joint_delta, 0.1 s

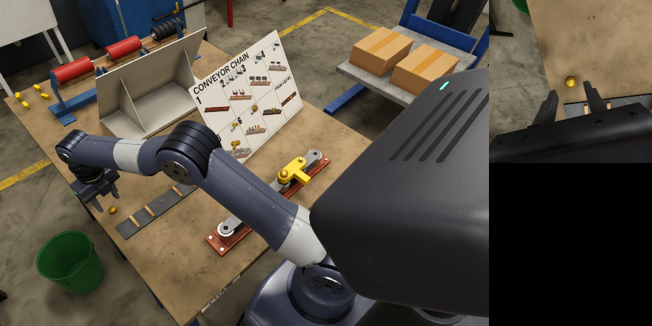R joints -23 62 43 0 75 15, 634 245 53, -1 0 -100, 14 -99 0, 46. Torso joints 505. Base. Camera -18 335 858, 46 -45 -77, -70 -71 0

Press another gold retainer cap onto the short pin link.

R500500501500498499500 B500500500
